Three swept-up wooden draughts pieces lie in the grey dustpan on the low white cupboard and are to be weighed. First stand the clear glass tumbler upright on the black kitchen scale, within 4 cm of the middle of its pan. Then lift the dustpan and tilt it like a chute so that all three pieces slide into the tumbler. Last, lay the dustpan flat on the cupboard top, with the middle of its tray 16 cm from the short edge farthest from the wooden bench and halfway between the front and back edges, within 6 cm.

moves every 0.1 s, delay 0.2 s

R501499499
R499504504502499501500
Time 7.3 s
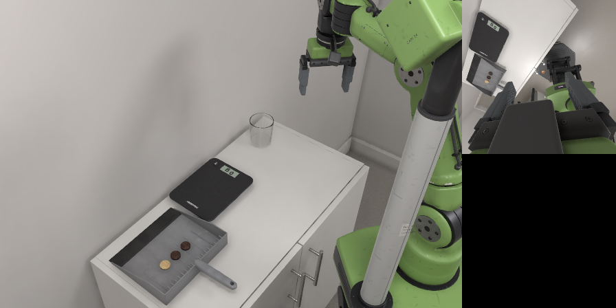C542 R555679502500600500599500511094e588627447

R496513512504498501500
R493523523507497502500
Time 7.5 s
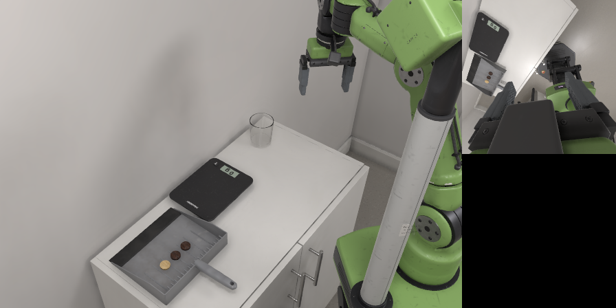C542 R554681503499600502599500512094e588627448

R488531531510496503500
R486536536513495505500
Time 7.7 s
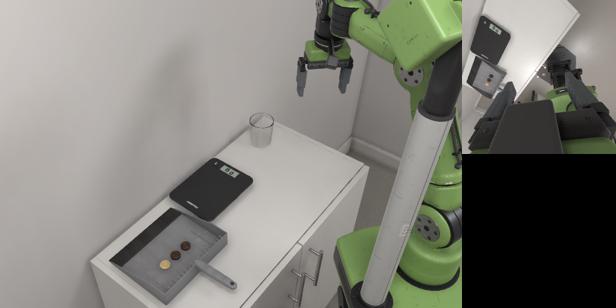C542 R553685507499600505599501513094e588628450

R485537538515494506500
R485537538517493506500
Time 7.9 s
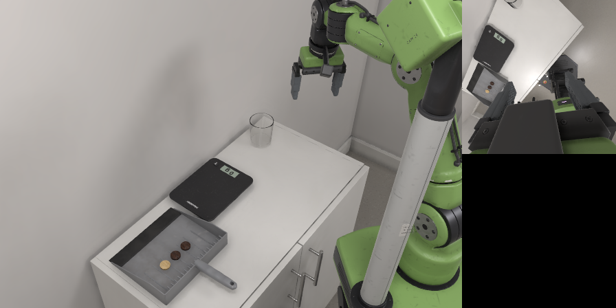C542 R550693514496599513599502517094e589629454

R484537538518493506500
R484536538518492506500
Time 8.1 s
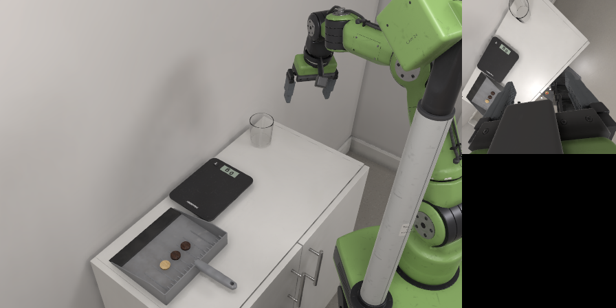C542 R547701523491597524598503522094e589631457

R485535538518492506500
R485535538518493506500
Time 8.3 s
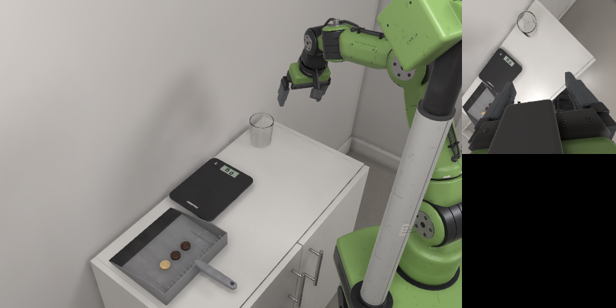C542 R543709531486593535596504528094e588633461

R485535537518493507500
R484535537518493507500
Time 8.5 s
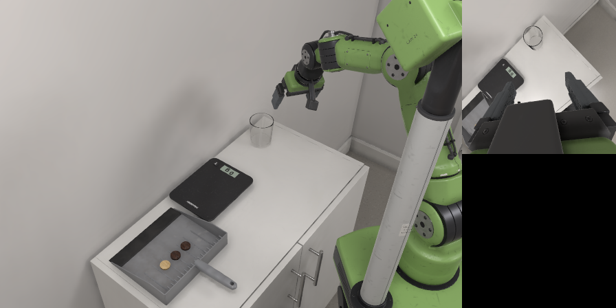C542 R540716539481587545594504533094e587637466

R484536538517493506500
R484536538516493505500
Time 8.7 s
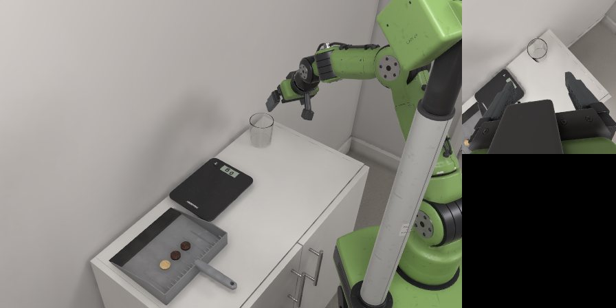C542 R536724547474580554592504538094e585642471

R485537538515494505500
R486537536513495505500
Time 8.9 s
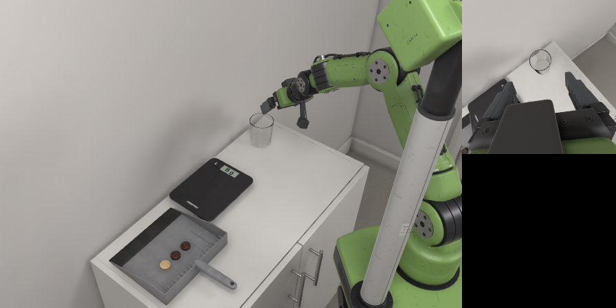C542 R533732555469573561590502543094e583650478

R487538533510496504500
R489536527507498502500
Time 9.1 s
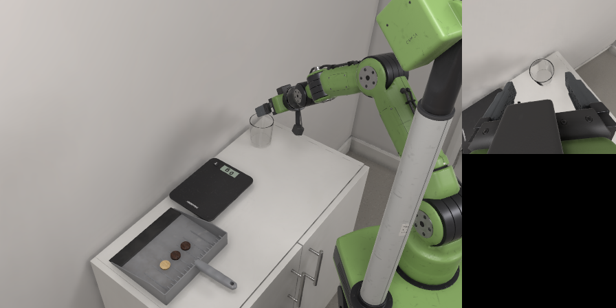C542 R529742564463565567588501547094e580659484

R491531519
R494520510
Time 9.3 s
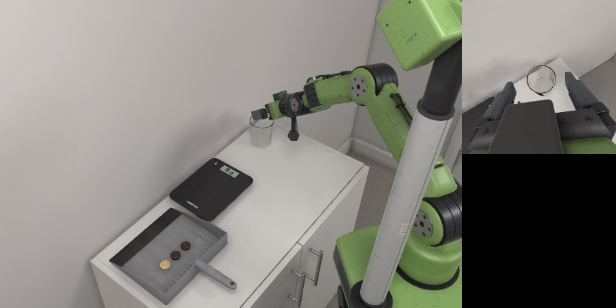C542 R526750570462562569588500548094e578669488

R498508504
hold
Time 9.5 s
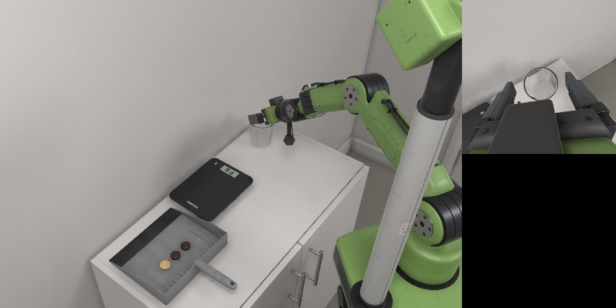C542 R525753571462562569588500548094e577675490

hold
hold
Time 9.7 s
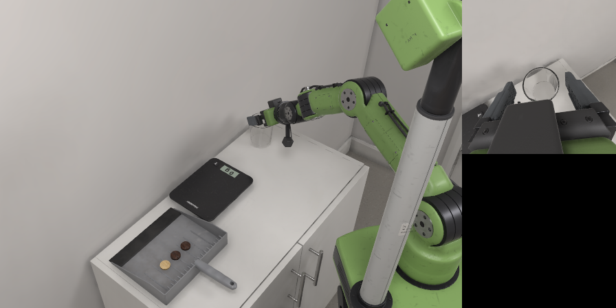C542 R525754572462562569588500548094e577676490

R501498499
R501500500
R498508505
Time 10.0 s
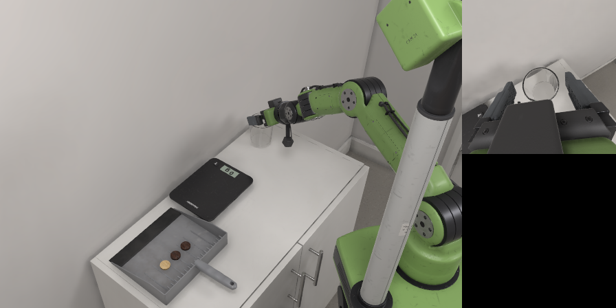C542 R525754572462562569588500548094e577676490

R495517511
R493525513
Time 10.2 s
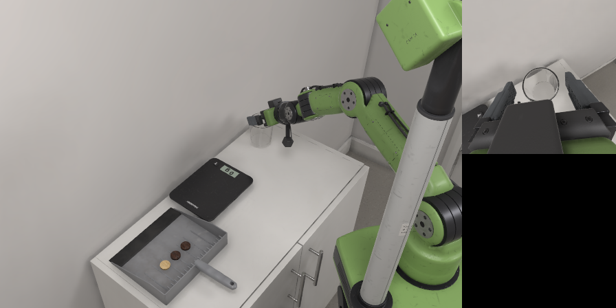C542 R525755573462561569588500548094e576678490

R493528513
R495525510
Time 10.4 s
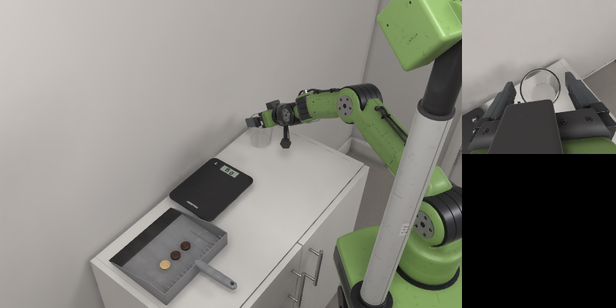C542 R523762576462562569588500548094e575685492

R497518507
R499509503
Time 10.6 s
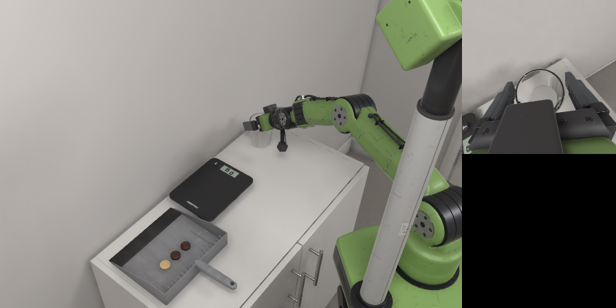C542 R521767579462562569588500548094e573693492

hold
hold
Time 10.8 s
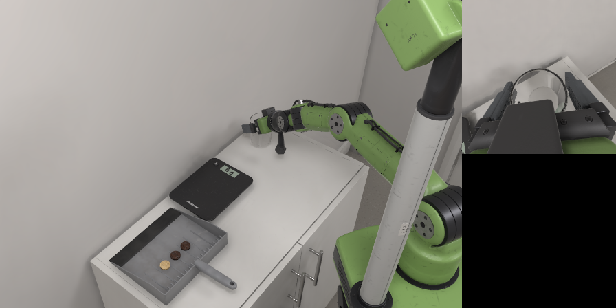C542 R521769579462562569588500548094e573697492

R501498499500500500460
R501498499500500500460
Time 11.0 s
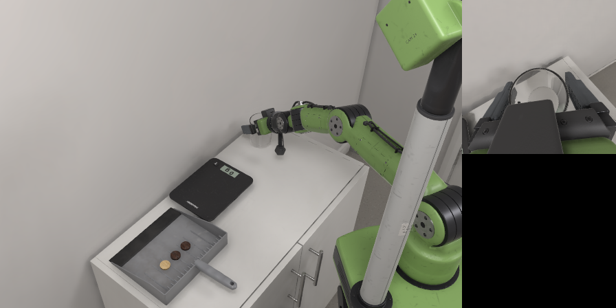C542 R521769579462562569588500548094e573697492

R501498499500500500460
hold
R502498499500500500460
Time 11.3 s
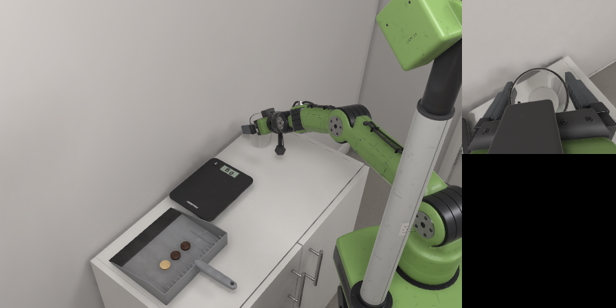C542 R521769579462562569588500548090e573697492

R502498499500500500490
R502496499500500501490
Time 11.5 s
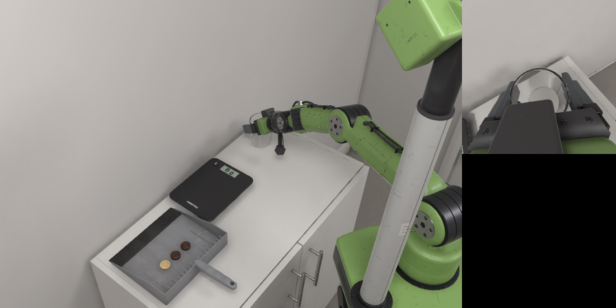C542 R521769579462562569588500548083e573697492

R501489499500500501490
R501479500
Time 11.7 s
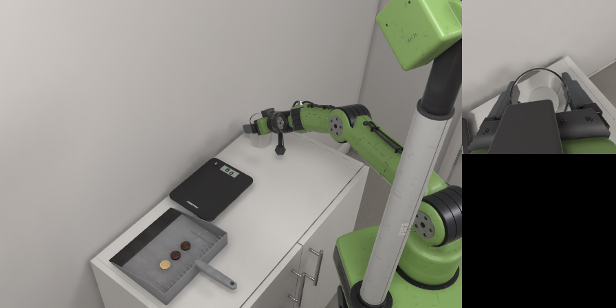C542 R521769579462562569588500548082e573697492

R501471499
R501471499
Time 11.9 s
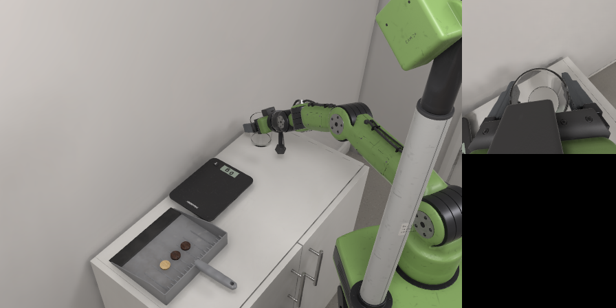C542 R521766579462562569588500548082e573694492

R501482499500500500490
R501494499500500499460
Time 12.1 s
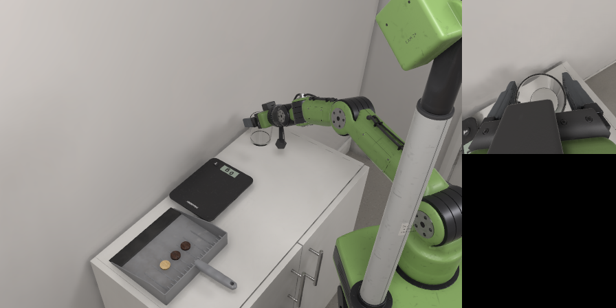C542 R521758579461561569588500548084e574689492

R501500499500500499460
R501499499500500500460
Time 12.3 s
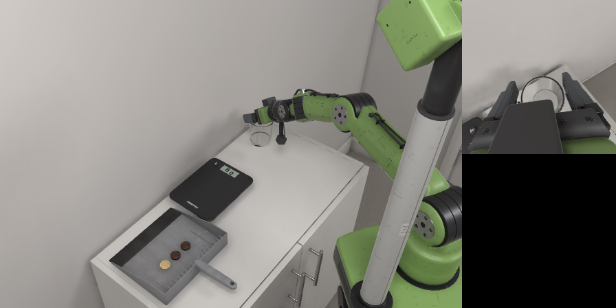C542 R521758579462561569588500548084e574688492

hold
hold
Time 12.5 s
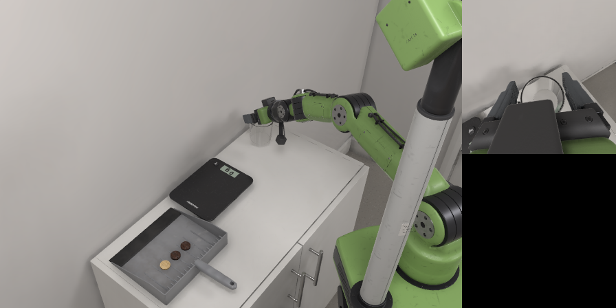C542 R521759579462562569588500548084e573688492

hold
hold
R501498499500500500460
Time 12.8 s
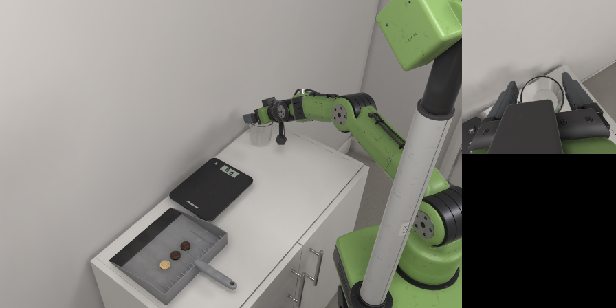C542 R521759579462562569588500548083e574688492

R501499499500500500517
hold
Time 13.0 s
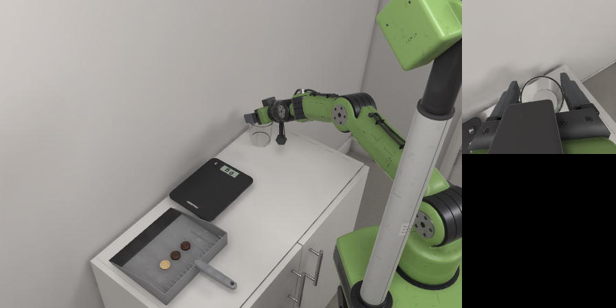C542 R521758579462561569588500548076e574688492

hold
hold
hold
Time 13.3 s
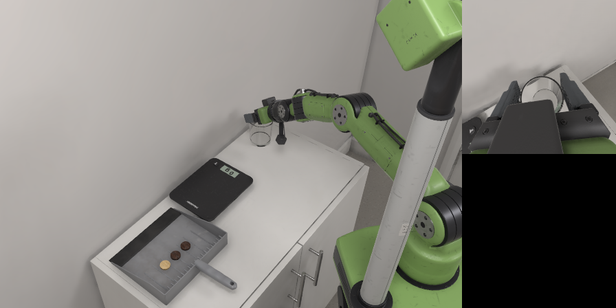C542 R521758579462562569588500548078e574688492

hold
hold
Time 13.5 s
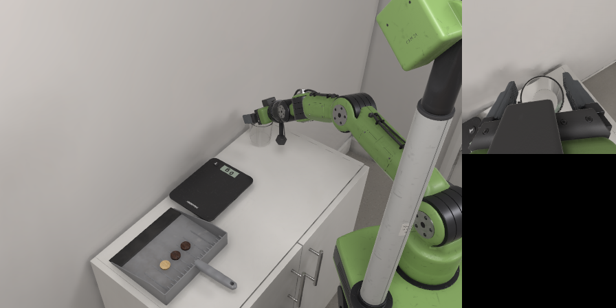C542 R521759579462562569588500548094e574689492

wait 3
R502497498
R502496498
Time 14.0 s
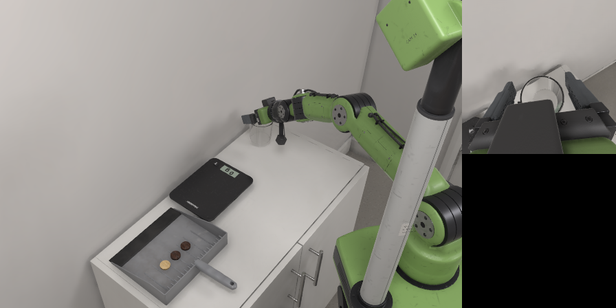C542 R521759579462562569588500548094e574688492

hold
hold
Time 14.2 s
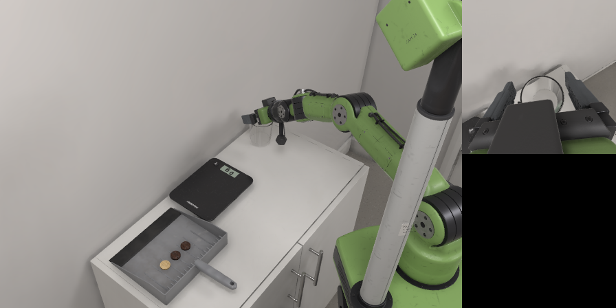C542 R521758579462561569588500548094e574688492

hold
R503510497
R503521496
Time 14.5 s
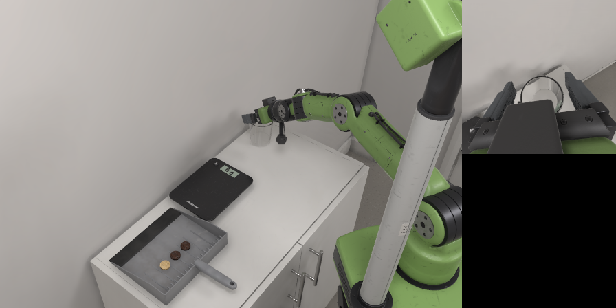C542 R521758579462562569588500548094e574688492

R502526499
R499521503
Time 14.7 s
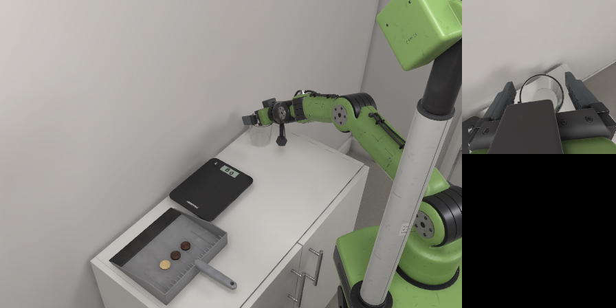C542 R522763579462562569588500548094e574690492

R499512503
R500503500
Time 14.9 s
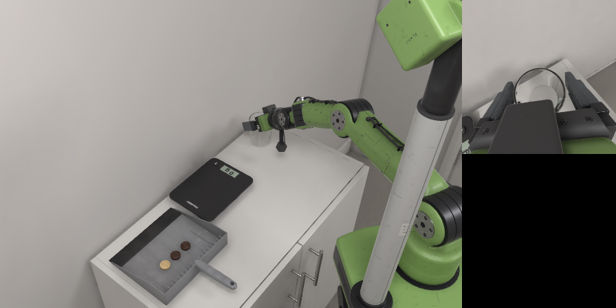C542 R521768579462562569588500548094e573696492

hold
R501498499500500500460
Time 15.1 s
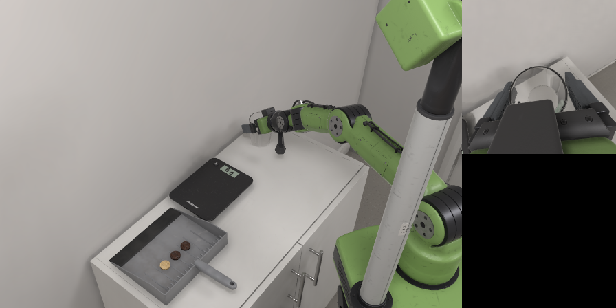C542 R521769580462562569588500548094e573698492

R501498499500500500460
R501498499500500500460
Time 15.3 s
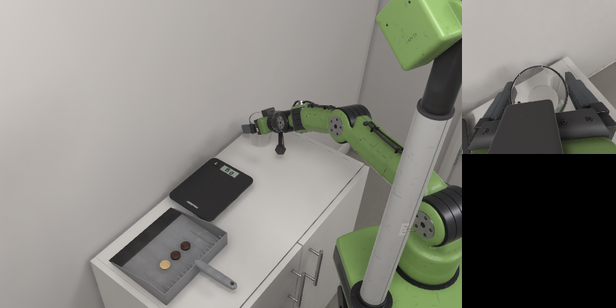C542 R521769580462562569588500548094e573698492

R501498499500500500460
R501498499500500500490
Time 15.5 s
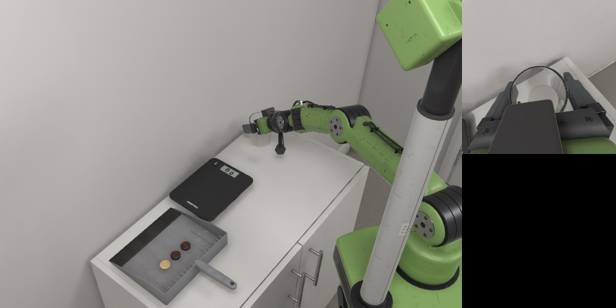C542 R521769580462562569588500548083e573698492

R501498499500500500490
R501496499500500501490
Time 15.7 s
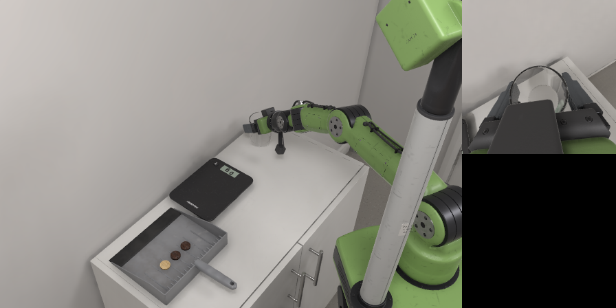C542 R521769580462562569588500548083e573698492

R501489499
R501480499
R501472499
